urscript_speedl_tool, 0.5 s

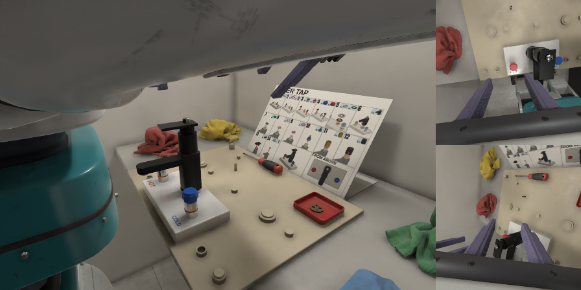R 114 52 508, -37 71 60, 38 71 -60, 56. L -161 66 620, 1 100 0, 53 -1 -85, 70. Base. Camera 382, -1 36 93, 100 2 0

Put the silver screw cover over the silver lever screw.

speedl(in_tool([0.000, 0.000, 0.000, 0.00, 0.00, 0.00]), a=5) # right
rq_move(144) # right
speedl(in_tool([-0.006, -0.034, -0.008, 0.00, 0.00, 0.00]), a=5) # left
rq_move(116) # left
set_base([0.000, 0.000, 0.000])
